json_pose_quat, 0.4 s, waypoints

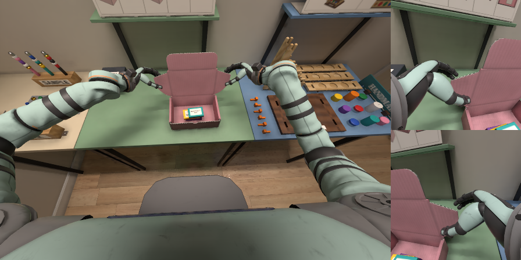R 565 -158 159, 11 78 -62, 99 -15 0, 60, tips 12 3 104, 18 76 106, 3 75 105. L 555 126 159, 16 -77 -61, -98 -20 0, 55, tips 13 -6 104, 18 -73 106, 4 -73 105. Base. Camera 128 -3 545, 45 -3 -89, -4 -100 1
{"right": {"position": [0.565, -0.158, 0.159], "rotation": [0.286, -0.682, -0.586, -0.330], "gripper": 0.060, "thumb": [0.012, 0.003, 0.104], "index": [0.018, 0.076, 0.106], "middle": [0.003, 0.075, 0.105]}, "left": {"position": [0.555, 0.126, 0.159], "rotation": [0.279, 0.697, -0.567, 0.340], "gripper": 0.055, "thumb": [0.013, -0.006, 0.104], "index": [0.018, -0.073, 0.106], "middle": [0.004, -0.073, 0.105]}, "base": [0.000, 0.000, 0.000]}

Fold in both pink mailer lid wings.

{"right": {"position": [0.565, -0.156, 0.157], "rotation": [0.286, -0.683, -0.586, -0.330], "thumb": [0.012, 0.002, 0.104], "index": [0.018, 0.076, 0.105], "middle": [0.003, 0.076, 0.105]}, "left": {"position": [0.555, 0.127, 0.157], "rotation": [0.278, 0.697, -0.566, 0.340], "thumb": [0.013, -0.005, 0.104], "index": [0.018, -0.073, 0.105], "middle": [0.003, -0.073, 0.105]}}
